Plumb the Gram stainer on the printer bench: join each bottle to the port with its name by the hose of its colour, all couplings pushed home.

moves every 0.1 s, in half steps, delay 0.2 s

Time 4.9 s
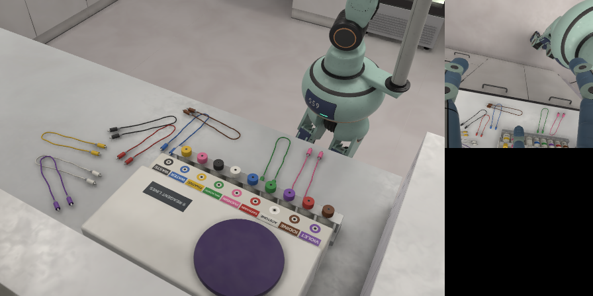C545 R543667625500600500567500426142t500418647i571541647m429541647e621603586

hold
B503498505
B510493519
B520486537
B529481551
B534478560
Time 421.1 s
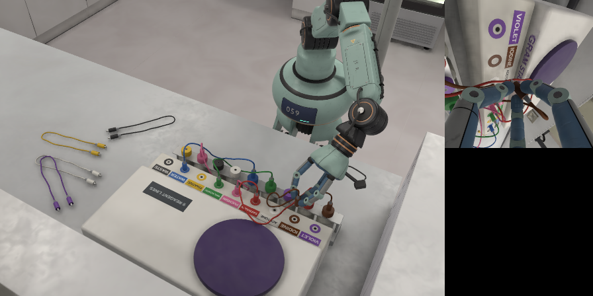C545 R548708414441571461444429457012t500484647i512504647m488504647e584636521

R501500501
hold
R500500500
hold
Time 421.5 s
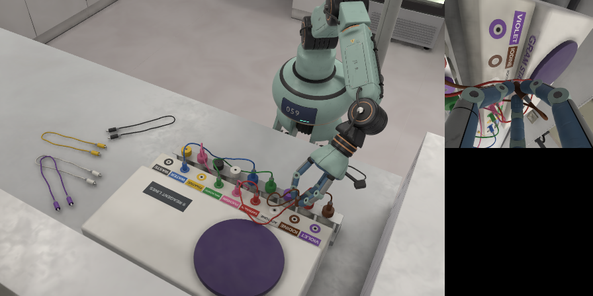C545 R548708414441571461444430457012t500484647i512504647m488504647e584636521

R501506499
R504512499499500501500
R504520499500500503500
R504526499499500504500
R504528499
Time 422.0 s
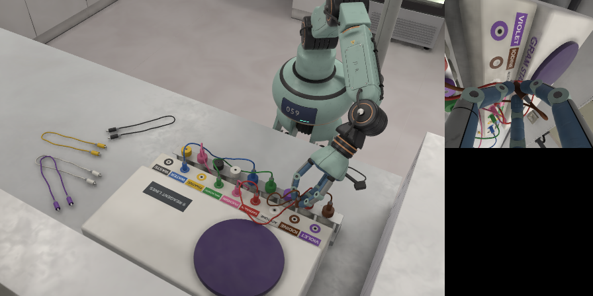C545 R548710414441571461444429457012t500484647i512504647m488504647e584636521

R503526500500500503500
R500524500500500503500
R500522500499500501500
R500516500499500501500
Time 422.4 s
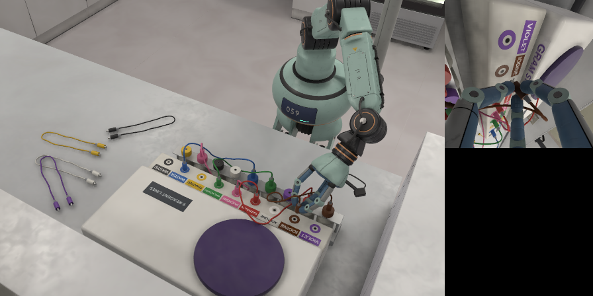C545 R549715414439569460446428457012t500484647i512504647m488504647e585638519

R499512501499500501500
hold
R500502500
hold
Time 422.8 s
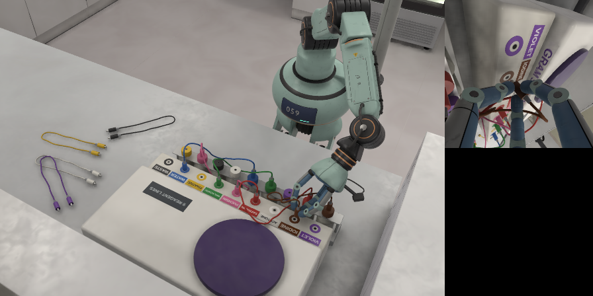C545 R549719414439568460447427458012t500484647i512504647m488504647e585640518

hold
R499502501
R496504501499500499500
R496506501499500496500
R499506501499500496500
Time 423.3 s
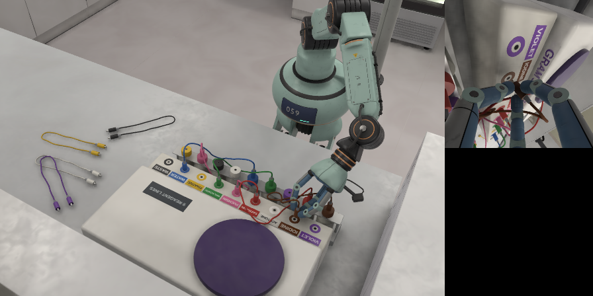C545 R549720414439568460447427458012t500484647i512504647m488504647e585640518

hold
hold
hold
hold
R499500499499500501500
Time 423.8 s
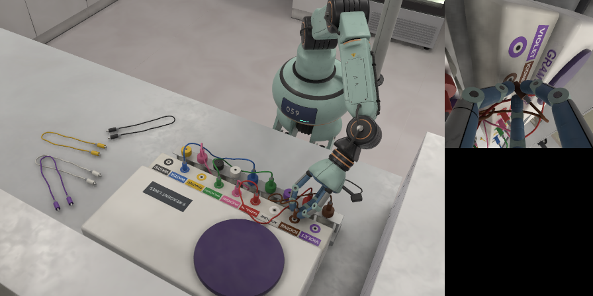C545 R549721414440569459445427459012t500484647i512504647m488504647e584639518

hold
R500502500
R500504503
hold
R500504500
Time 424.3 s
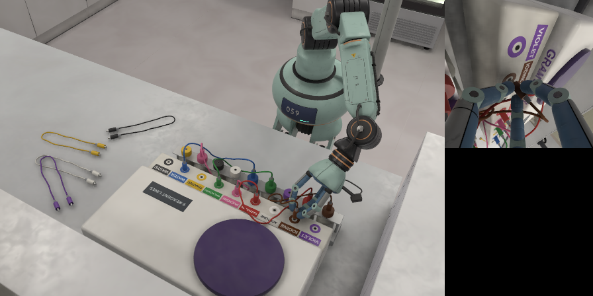C545 R548721414440568459445427459012t500484647i512504647m488504647e585639518

hold
R500504500
R500504500
R500504500
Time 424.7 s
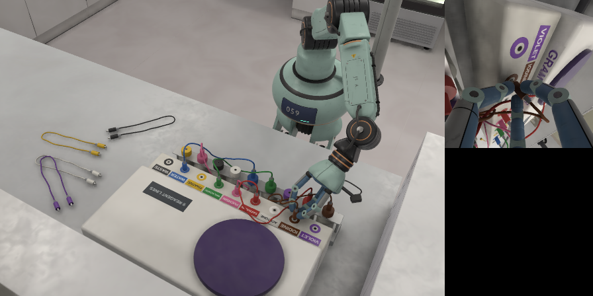C545 R548721414440568459445427459012t500484647i512504647m488504647e585640518

R500506500
hold
R499506499
R499508499
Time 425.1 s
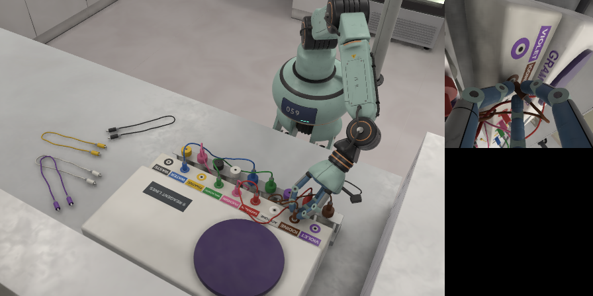C545 R548722415440568459445427459012t500484647i512504647m488504647e585640518

R500508500
R500500500
hold
hold
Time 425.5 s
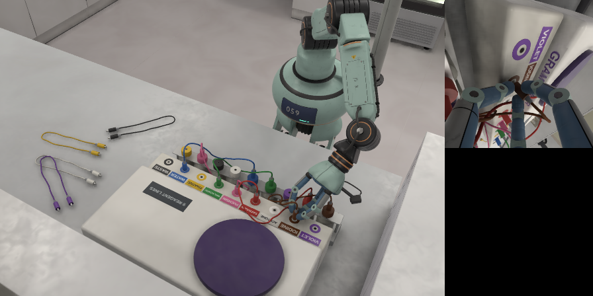C545 R549722415440568459445427459012t500484647i512505648m488505647e585640518

hold
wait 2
Ri504503500m496502500
Ri506504500m494504500
hold
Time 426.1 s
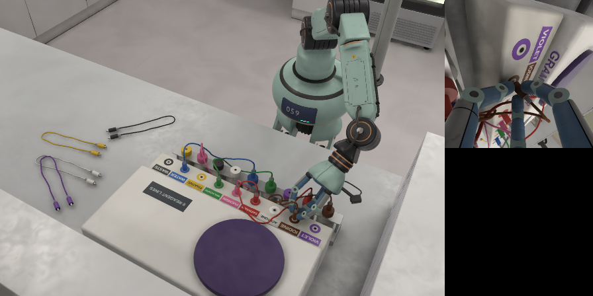C545 R548722415440568459445427459012t500484647i512505647m488505647e585640518

Ri505503500m495503500
Ri501501500m499501500
Ri499501500m501501500
hold
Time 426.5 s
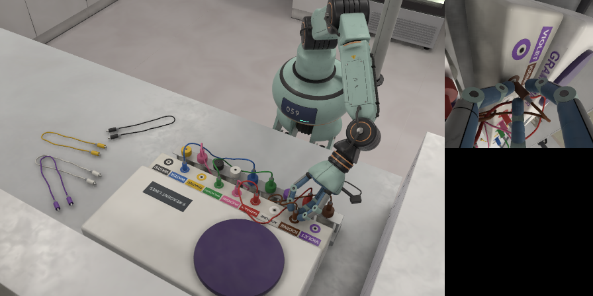C545 R548722414440568459445427459021t500484647i518508647m482508647e585640518

hold
Ri499500499m501500499
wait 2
R499494499503500494500t500495500i501501500m499501500
R497488497505500489500t500494499
R496484496507500487500t500494499
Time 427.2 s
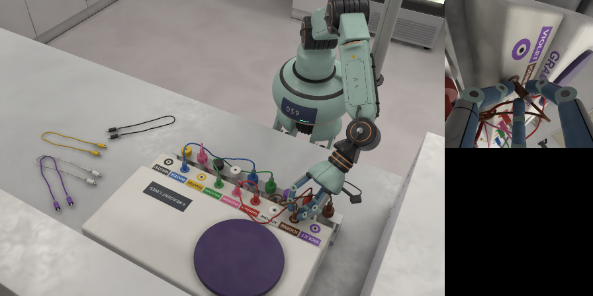C545 R549722414440569459445427459019t500484647i517509646m484509646e585640518

R497486497507500487500t500498500
R499490499504500490500t500501501
hold
R500500500t500501500
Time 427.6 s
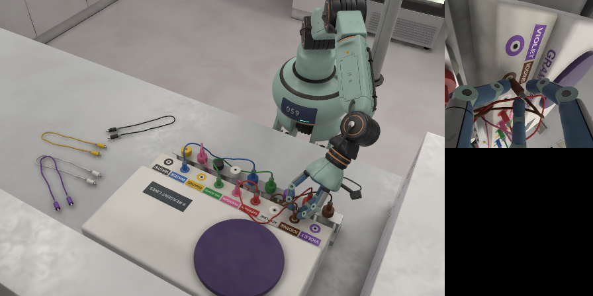C545 R548719414447576463438435456025t500478646i518510647m483510647e583640518

hold
Ri494497501m506497501
Ri491495497m510494497
Ri490494496m510494496
Ri489493494m511493494
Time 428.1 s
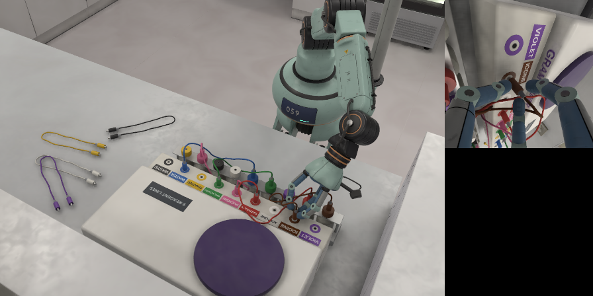C545 R548719414448577463438436456021t500480647i516509647m485509647e582639518

Ri490494495m511494494
Ri489496495m512495493
hold
hold
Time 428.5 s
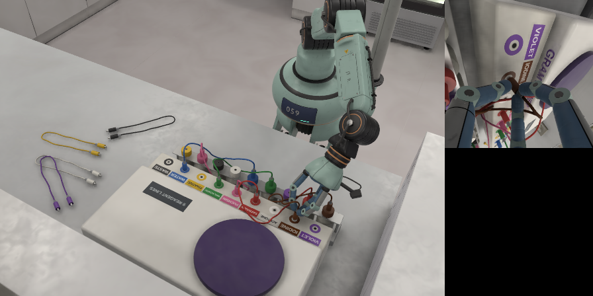C545 R548719414447576463438436456010t500480647i510503644m491503644e582639518

Rm511498494
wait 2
R499502499
hold
R497504500
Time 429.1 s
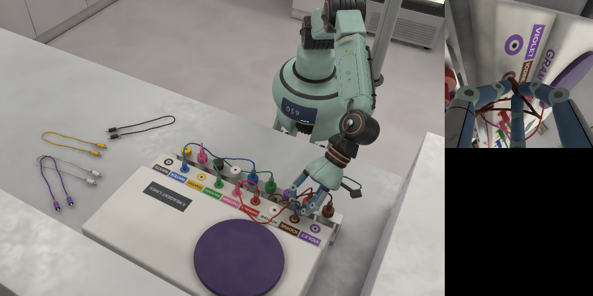C545 R548719414447576463438436456010t500480646i510503644m491502644e582639518

R496506499
R497508500
R499510499
R499512499
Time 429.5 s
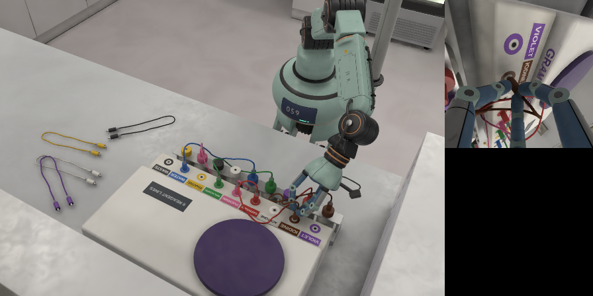C545 R548719414447576463438435456010t500480646i510503644m492502644e582640518

R499514499
R500516500
R499518499
R499518499
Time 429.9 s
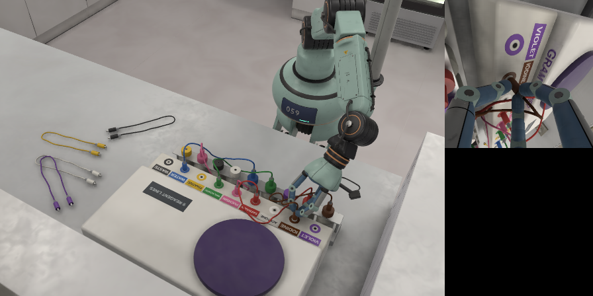C545 R548720414447576462438435456010t500480646i509504644m492504644e582640518

R499518499
R500516500
R501516499
hold
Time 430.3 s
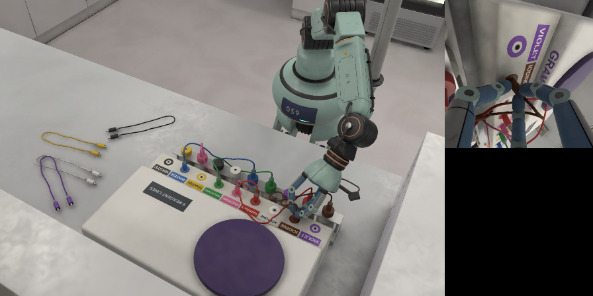C545 R548721414447576462438435456011t500480646i509505644m492504644e582640518

Rm509496495
Ri490494495m509495495
hold
R499514499
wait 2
R499508499
R499502499
R500496500
R500494500
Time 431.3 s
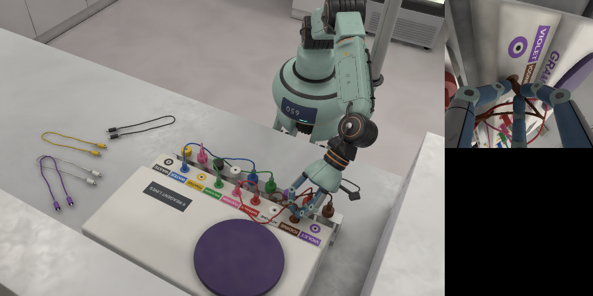C545 R548721414447576462438435456011t500480646i509506645m491505644e582640518

R500492500
R501492501i490498495
R501492501m509499496
hold
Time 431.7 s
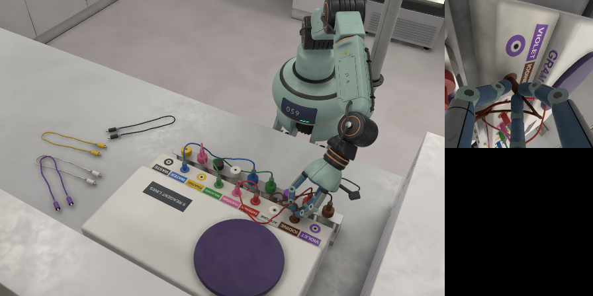C545 R547720414448577463438436455010t500480646i509502644m491502644e582640518

Rm508499496
hold
hold
hold
hold
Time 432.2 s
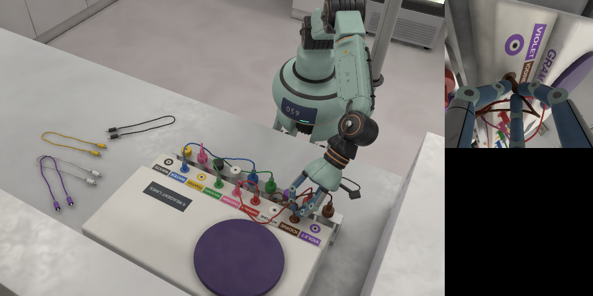C545 R548720414448577463438436455009t500480646i509502644m491501644e582640518

hold
R503496503
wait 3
R507488507i511510502m490510503
R517474514i512512503m488512504
R526458519i514512503m487513504
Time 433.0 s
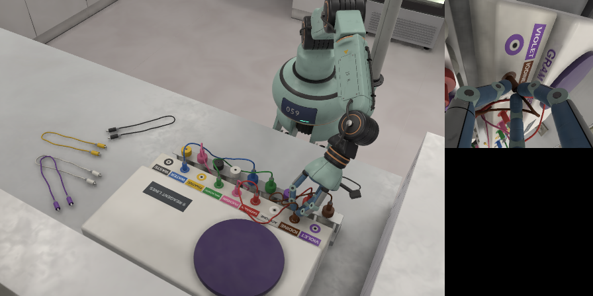C545 R548719414448577463438436455009t500480646i508502644m491501644e582639518

R529450522i505503501m495504501
R530436521i500499500m501499500
R529430519501498501500i497497500
R519456512504494504500
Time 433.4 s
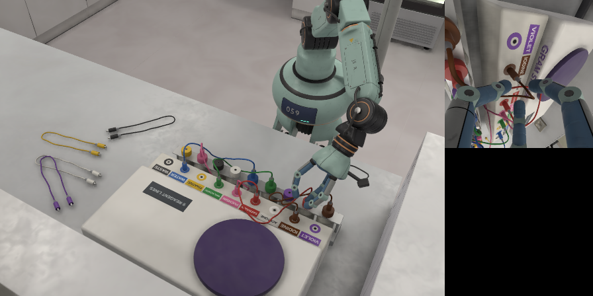C545 R553711418447576462438435456029t500480647i520513647m480513647e584634523

R507484504506488506500
R501498501511482508500
R500496503516476512500
R503494503514474514500
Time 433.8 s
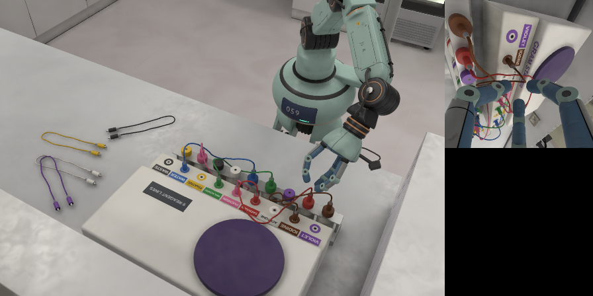C545 R557701421447576461442435451025t500480647i517511647m482510647e586628528

R503494503514474514500
R501496504516472515500
R500496503516472515500
R500494503514474514500
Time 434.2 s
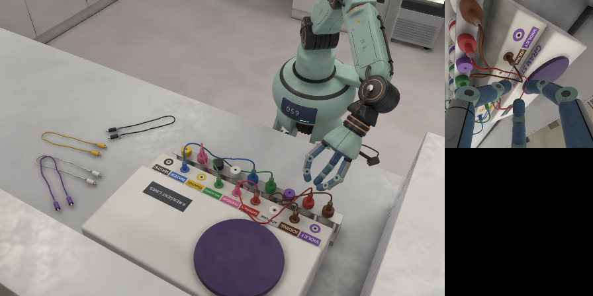C545 R557700421447575460460436434024t500480647i517510647m482510647e586627529

R501494504514474514500
R501494504514474514500
R501494504516474515500
R501494504516474515500
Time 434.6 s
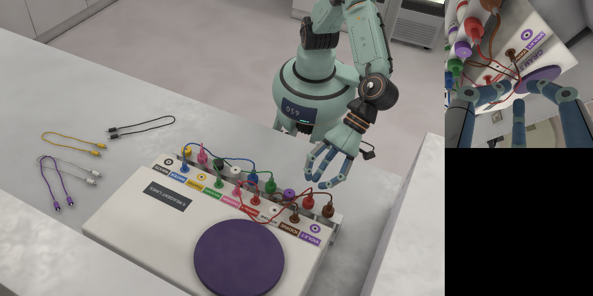C545 R557699422447574457482441421024t500480647i517510647m482510647e586626531

R503494503516474515500
R500494503516474515500
R500494503516474515500
R499494504516476515500
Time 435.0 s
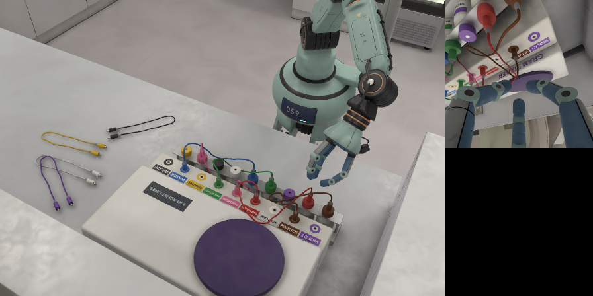C545 R558697423448573456505451413024t500480647i517510647m482510647e586624533

R500494506516476515500
R499494507514474517500
R497494506514474517500
R497494506516476515500
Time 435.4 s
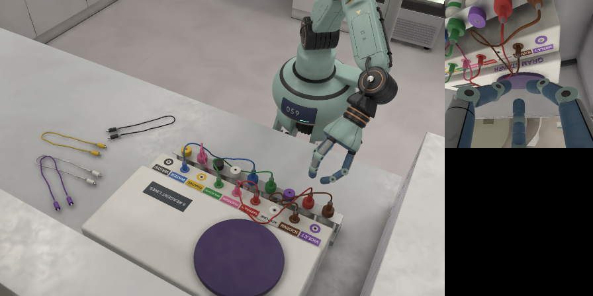C545 R558696423448572454527463411024t500480647i517510647m482510647e586623534

R499492504516476515500
R500494506514474517500
R499494507516474518500
R497494509516476518500
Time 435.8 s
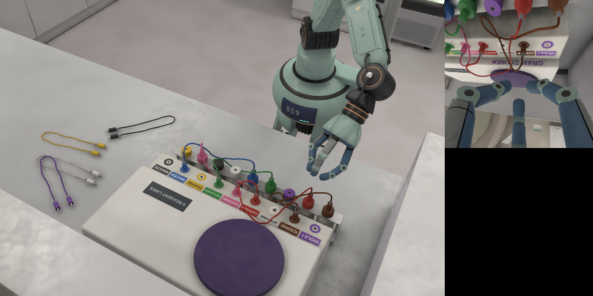C545 R557694425448571452548478415024t500480647i517510647m482510647e586621536

R496494507514476517500
R497494509516476515500
R497494509517476517500
R497492509516476518500
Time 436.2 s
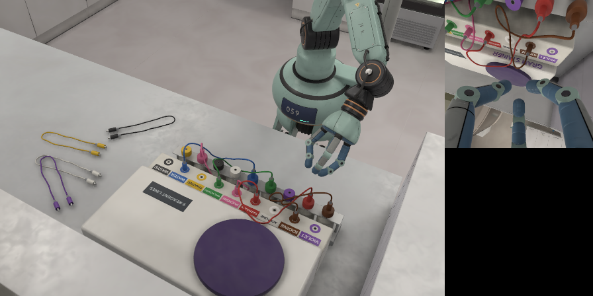C545 R557693426448569450566495425024t500480647i517510647m482510647e585619539

R497492509516476518500
R496494510514476517500
R495494511514476517500
R495492511516476518500
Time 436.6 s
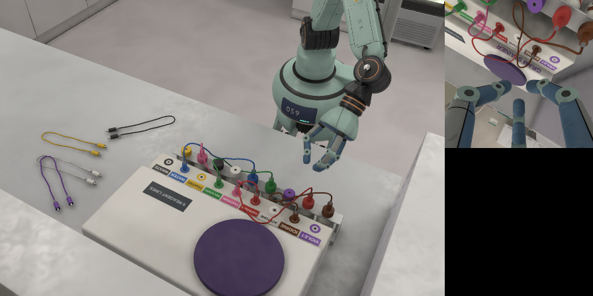C545 R556692428448569449578513439024t500480647i517510647m482510647e585618541

R495490511516476518500
R495492511516476518500
R493492513516476518500
R492492514516478518500
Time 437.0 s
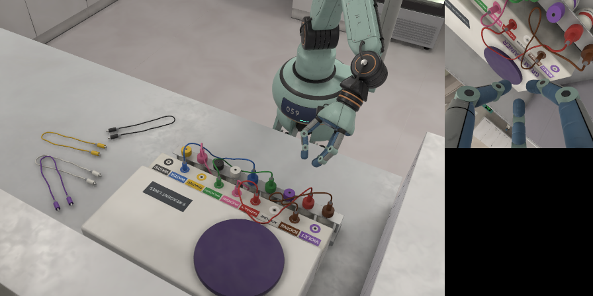C545 R555690431449568447585531457024t500480647i517510647m482510647e584616544

R489492517517478520500
R488492519517478520500
R486492520516478518500
R483492523516478518500
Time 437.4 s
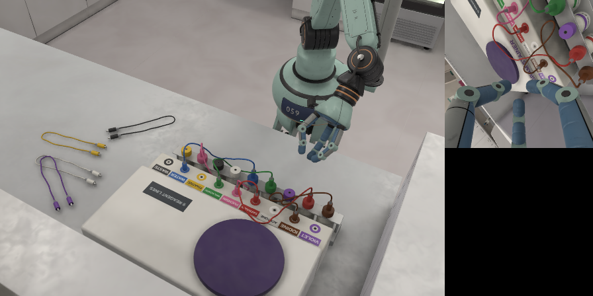C545 R553688434448567447585547477024t500480647i517510647m482510647e584614548

R481492529517478520500
R476494536519480521500
R468496541520482520500
R457500550521484518500
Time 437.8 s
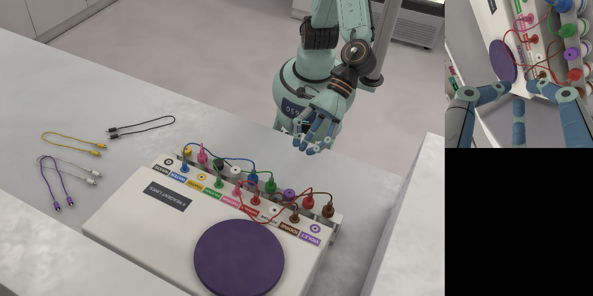C545 R550686439448566446579561498024t500480647i517510647m482510647e583611553

R449502559521486518500
R444502566521490518500
R440504570520494517500
R437506570517500511500
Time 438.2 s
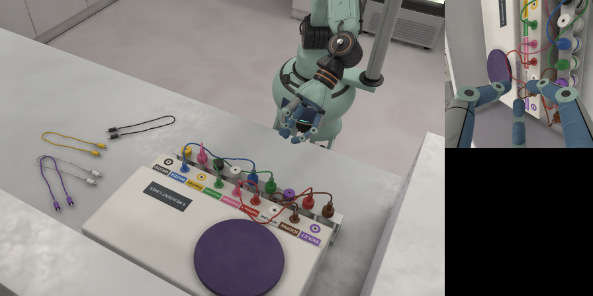C545 R541686450445566449568571518024t500480647i517510647m482510647e581608561

R436508572516506510500
R436510572513508507500
R436512569513510504500
R439512566510514501500
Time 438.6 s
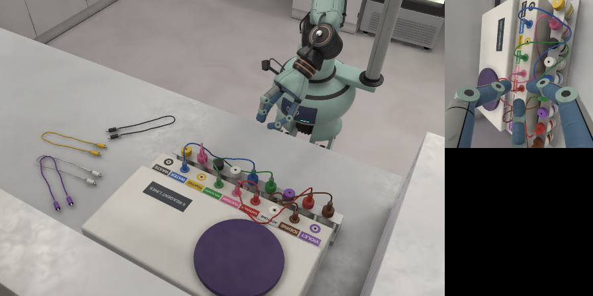C545 R527687466439567457561574529024t500480647i517510647m482510647e580606569

R444512560507516501500
R458508546506512503500
R474506530504508501500
R486504514
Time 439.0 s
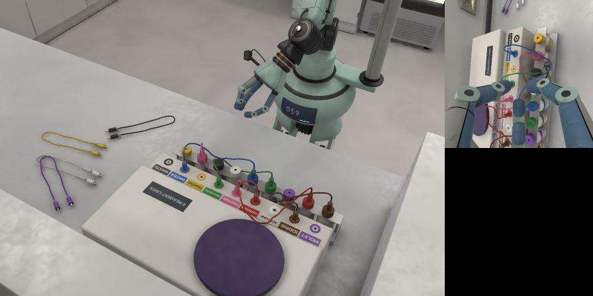C545 R513690481435568468562573529024t500480647i517510647m482510647e579605573

hold
R500500500
hold
hold
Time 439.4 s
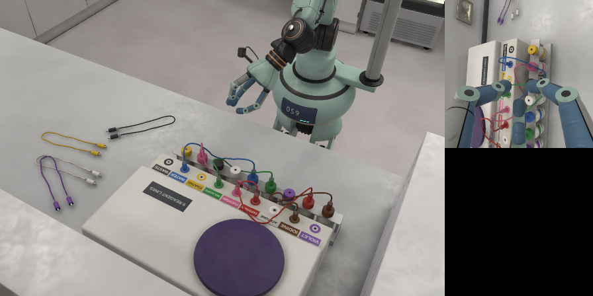C545 R509691485433569471563573528024t500480647i517510647m482510647e578605573

hold
R499502499
hold
hold
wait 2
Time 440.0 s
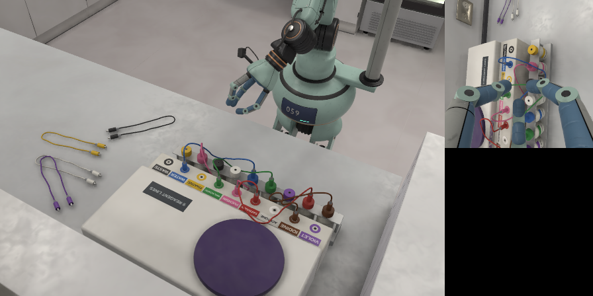C545 R509691485433569471563573528024t500480647i517510647m482510647e578605573

B500498500
B500496500
B500492500
B501489500
B501486500
B501483500
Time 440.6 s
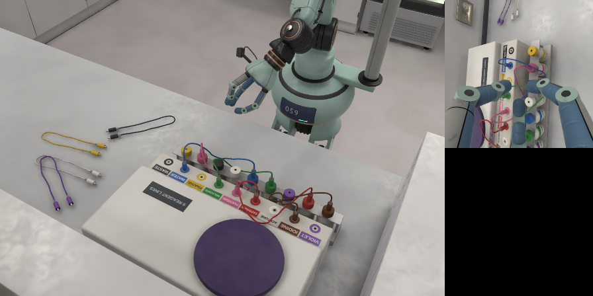C545 R508691486433569471563573528024t500480647i517510647m482510647e577605574

B501480500
B501477500
B501475500
B501472500
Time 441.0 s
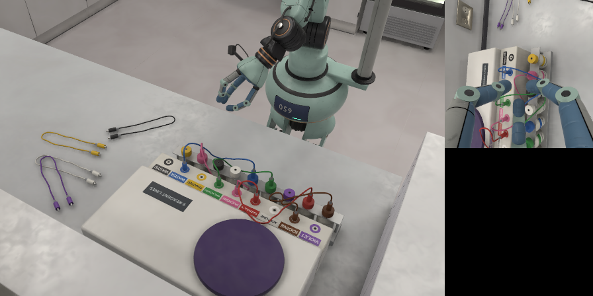C545 R501691489433569471563573528024t500480647i517510647m482510647e570605577

B502470501
R500500500 B502468501
B502467500
B501465500
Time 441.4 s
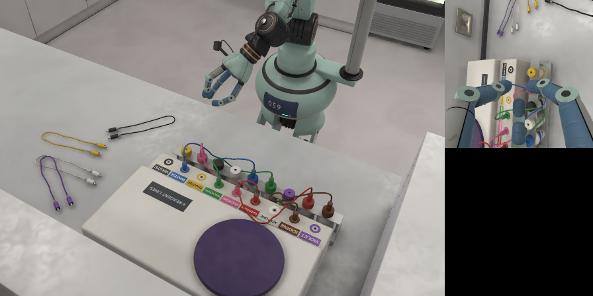C545 R491691495433569471563573528024t500480647i517510647m482510647e560605583

B501464500
R499500501 B502463500
B502462500
B502461500
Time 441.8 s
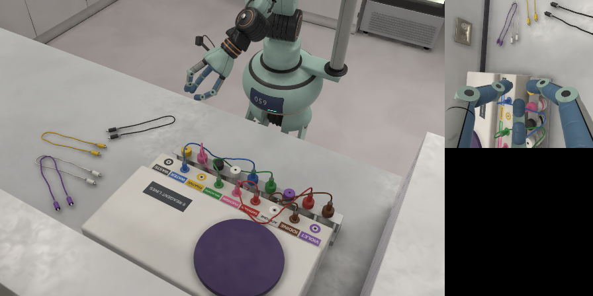C545 R477691502433569471563573528024t500480647i517510647m482510647e546605590

B502461500
B502461501
B502462501
B502462500
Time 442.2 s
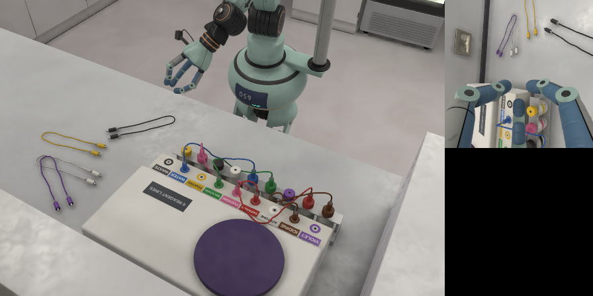C545 R462691510433569471563573528024t500480647i517510647m482510647e531605598

B502463500
B502464500
B502465500
B502467500
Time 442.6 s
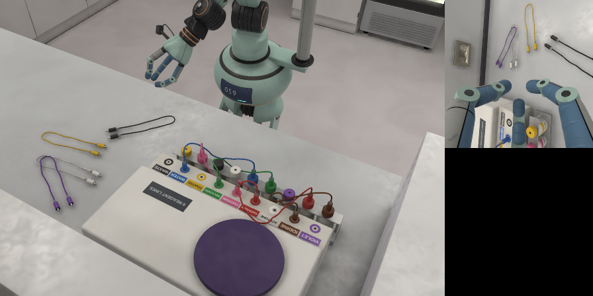C545 R447691517433569471563573528024t500480647i517510647m482510647e516605606

B501469500
B501471500
B501473500
B501475501
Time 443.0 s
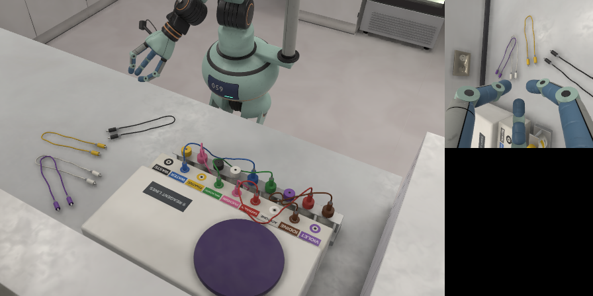C545 R434691524433569471563573528024t500480647i517510647m482510647e503605613

B501478501
B501481500
B501484500
B501487500
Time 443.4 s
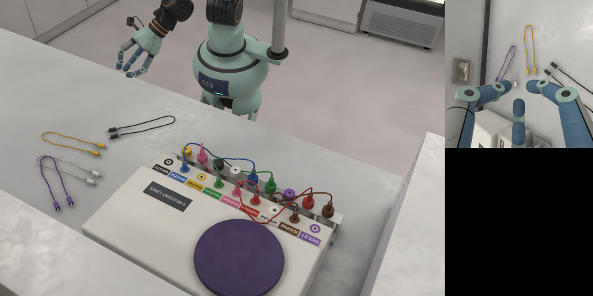C545 R424691529433569471563573528024t500480647i517510647m482510647e494605618

B501490500
B500493500
B500496500
hold
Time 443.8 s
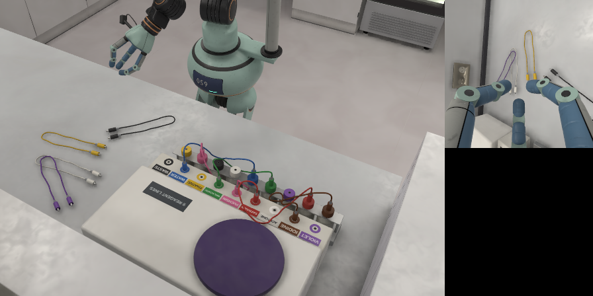C545 R419691532433569471563573528024t500480647i517510647m482510647e488605621

hold
R497516494
R491534489
R486556486
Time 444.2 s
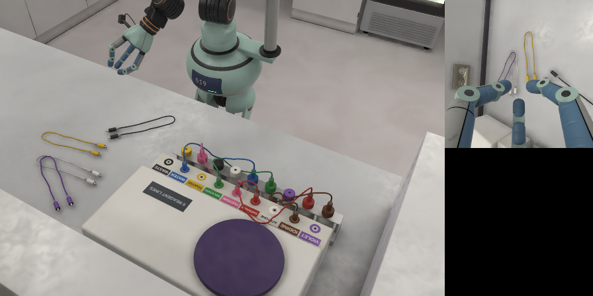C545 R418691533433569471563573528024t500480647i517510647m482510647e487605621

R486572483
R484576482
R481576482
R483576480499500501500
